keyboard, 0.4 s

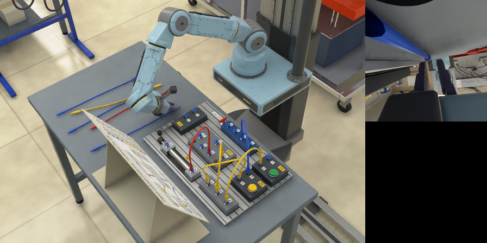R -107 1374 1321, 64 64 41, -54 0 84, 20. Base. Camera 1398, -4 74 67, 100 5 0

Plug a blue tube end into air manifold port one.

> d1 f9 w1
